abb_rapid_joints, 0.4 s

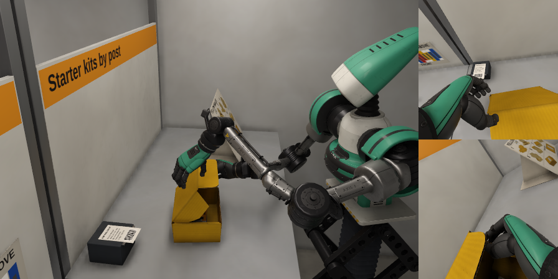R joints 21 30 -41 119 -37 -90 158, 541 -200 147, 96 9 -25, 6 -99 -14, 0, tips 15 39 124, 20 52 126, 4 53 124, -13 51 122, -28 50 109. L joints 77 18 -53 84 50 -90 68, 586 0 239, -10 -35 -93, -97 -16 17, 54, tips 14 -13 124, 21 -81 125, 4 -81 125, -13 -82 121, -28 -84 110. Torso joints 298. Base. Camera 648 1073 809, -10 -92 -38, -99 11 0
T_ROB_R: MoveAbsJ [21.1,29.6,-40.7,118.5,-37.0,-89.6,158.0], vmax, fine, tool0;
T_ROB_R: g_MoveTo 0.0;
T_ROB_R: Set_thumb [15.2,38.7,124.3];
T_ROB_R: Set_index [20.4,52.1,125.6];
T_ROB_R: Set_middle [3.9,52.5,124.0];
T_ROB_R: Set_ring [-13.2,51.5,121.7];
T_ROB_R: Set_little [-27.6,50.1,109.3];
T_ROB_L: MoveAbsJ [77.0,18.2,-53.5,83.6,50.2,-90.2,67.6], vmax, fine, tool0;
T_ROB_L: g_MoveTo 53.6;
T_ROB_L: Set_thumb [14.5,-12.5,124.1];
T_ROB_L: Set_index [20.9,-80.9,125.2];
T_ROB_L: Set_middle [3.8,-81.4,125.1];
T_ROB_L: Set_ring [-12.8,-81.9,121.3];
T_ROB_L: Set_little [-27.6,-83.5,109.6];
Set_torso [298.0];
Set_base [0.0,0.0,0.0];

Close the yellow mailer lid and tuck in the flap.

T_ROB_R: MoveAbsJ [21.3,29.5,-40.7,118.5,-36.6,-89.6,157.8], vmax, fine, tool0;
T_ROB_R: Set_thumb [16.4,56.9,117.2];
T_ROB_R: Set_index [20.2,43.0,122.1];
T_ROB_R: Set_middle [4.4,48.3,122.1];
T_ROB_R: Set_ring [-12.0,45.8,119.0];
T_ROB_R: Set_little [-27.1,49.8,109.1];
T_ROB_L: MoveAbsJ [89.0,-3.2,-63.1,56.2,56.2,-96.4,48.4], vmax, fine, tool0;
T_ROB_L: g_MoveTo 53.7;
T_ROB_L: Set_thumb [14.5,-12.4,124.1];
T_ROB_L: Set_index [20.9,-81.0,125.2];
T_ROB_L: Set_middle [3.9,-81.0,125.1];
T_ROB_L: Set_ring [-12.7,-82.3,121.3];
T_ROB_L: Set_little [-27.6,-83.7,109.6];
Set_torso [297.1];
Set_base [0.0,-0.2,0.0];
